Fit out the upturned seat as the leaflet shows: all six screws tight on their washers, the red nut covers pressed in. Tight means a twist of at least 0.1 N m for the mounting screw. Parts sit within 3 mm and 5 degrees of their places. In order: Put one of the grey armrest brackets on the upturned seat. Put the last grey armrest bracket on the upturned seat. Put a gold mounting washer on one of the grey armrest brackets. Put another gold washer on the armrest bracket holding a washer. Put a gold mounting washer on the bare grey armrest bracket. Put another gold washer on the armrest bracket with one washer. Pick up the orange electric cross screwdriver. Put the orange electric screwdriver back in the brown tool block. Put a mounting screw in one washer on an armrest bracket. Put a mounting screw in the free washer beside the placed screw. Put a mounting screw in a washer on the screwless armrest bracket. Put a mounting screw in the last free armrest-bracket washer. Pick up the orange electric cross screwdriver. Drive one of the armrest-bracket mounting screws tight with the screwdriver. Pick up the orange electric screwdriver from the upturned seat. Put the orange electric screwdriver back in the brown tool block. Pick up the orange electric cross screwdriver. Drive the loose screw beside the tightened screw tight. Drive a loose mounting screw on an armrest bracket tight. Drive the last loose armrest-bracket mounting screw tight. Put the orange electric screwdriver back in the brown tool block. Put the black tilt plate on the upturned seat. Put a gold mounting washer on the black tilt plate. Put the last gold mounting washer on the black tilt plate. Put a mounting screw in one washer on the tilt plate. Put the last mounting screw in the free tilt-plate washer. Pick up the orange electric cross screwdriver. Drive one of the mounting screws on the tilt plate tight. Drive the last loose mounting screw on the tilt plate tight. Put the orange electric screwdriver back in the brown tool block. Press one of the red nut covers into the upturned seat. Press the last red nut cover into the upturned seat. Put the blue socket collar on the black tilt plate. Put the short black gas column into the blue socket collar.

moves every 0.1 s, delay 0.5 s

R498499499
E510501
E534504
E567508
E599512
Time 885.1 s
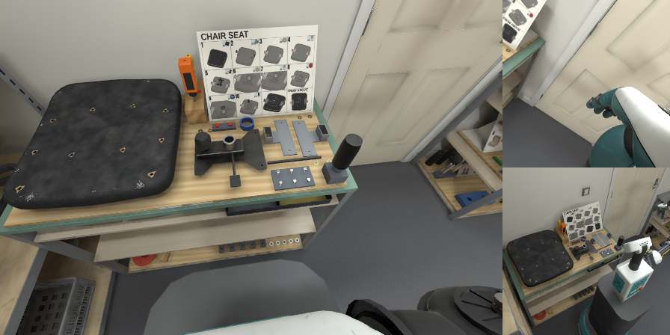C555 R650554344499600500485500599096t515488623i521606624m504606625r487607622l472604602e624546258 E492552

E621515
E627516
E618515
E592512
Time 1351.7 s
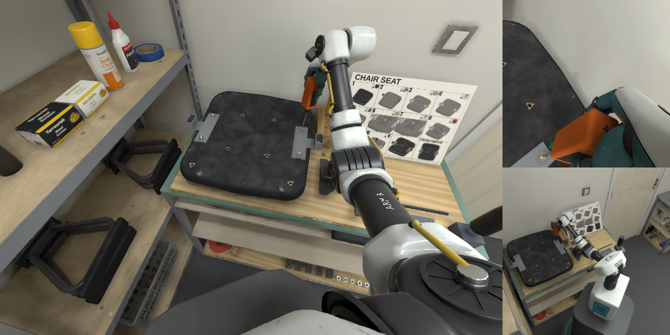C550 R553600418495600502478497598036t510519624i523568625m507571625r490543556l478542551e556588322 E480550

hold
R500502499
hold
hold
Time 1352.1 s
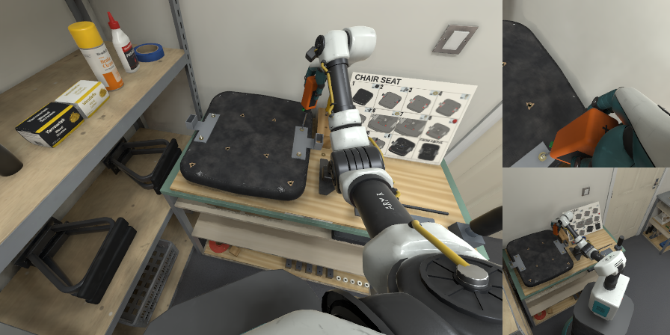C550 R553600418495600502478497598036t511518624i523568625m506571625r490543556l478542551e556588322 E480550

hold
hold
hold
hold
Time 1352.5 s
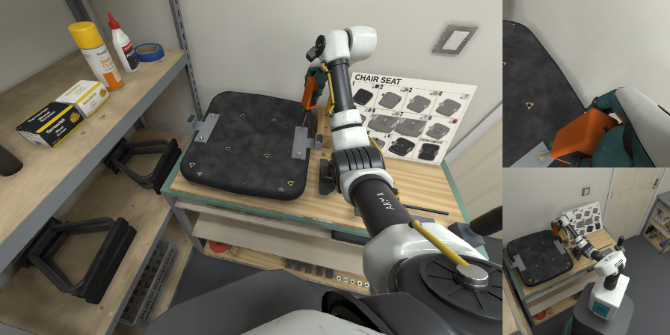C550 R554600418495600502478497598036t512518624i523568625m506571625r490543556l478542551e557589322 E480550

hold
hold
R499501498
hold
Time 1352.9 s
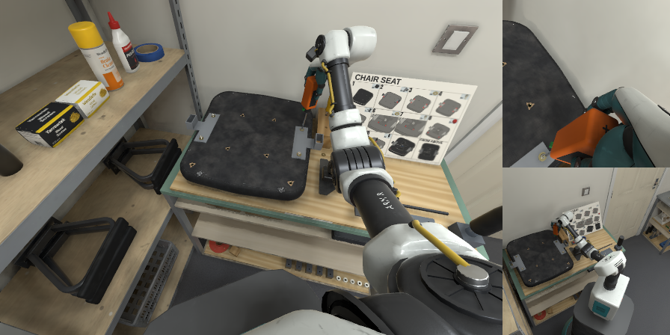C550 R554600418495600502478497598036t511518624i523568625m506571625r490543556l478542551e557588322 E480550

hold
hold
hold
hold
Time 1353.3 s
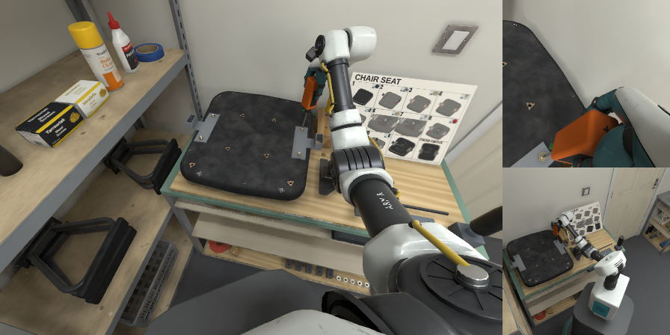C550 R553600418495600502478497597036t511518624i523568625m506571625r490543556l478542551e557588322 E480550

R499502499
R499502499
hold
hold
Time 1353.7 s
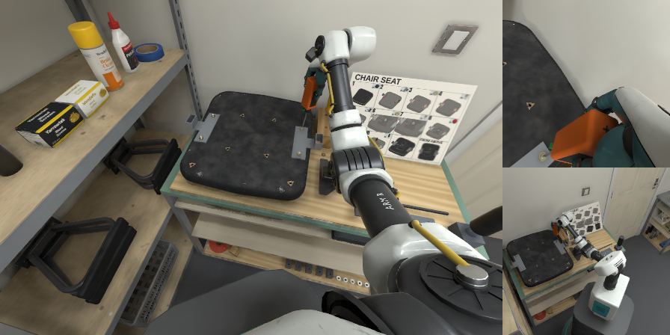C550 R553600418495600502478497597036t509518623i523567625m507571625r490543556l478542551e556589322 E480550

hold
R500502499
hold
R500502498
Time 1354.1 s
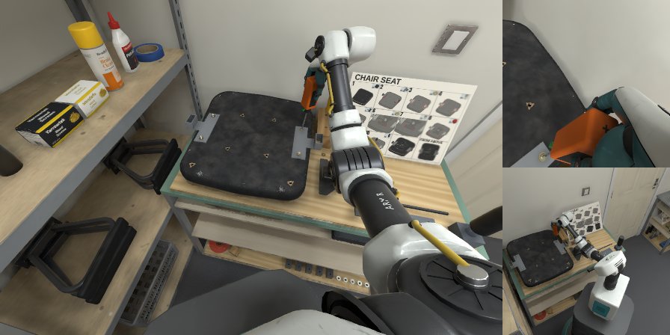C550 R553600418495600502478497598036t511518624i523568625m506571625r490543556l478542551e556589322 E480550

hold
hold
R499502499
hold
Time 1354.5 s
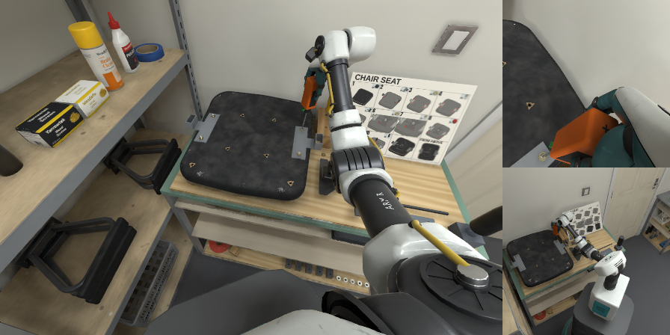C550 R554600418495600502478497598036t512518624i523568625m506571625r490543556l478542551e556589322 E480550

hold
hold
hold
hold
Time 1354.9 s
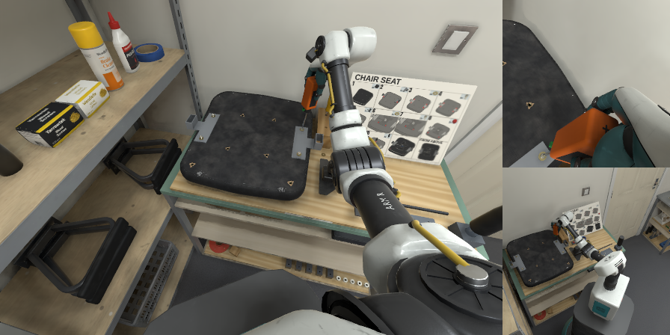C550 R554600418495600503478496598036t512518624i523568625m506571625r490543556l478542551e557589322 E480550

hold
R499501498
hold
hold
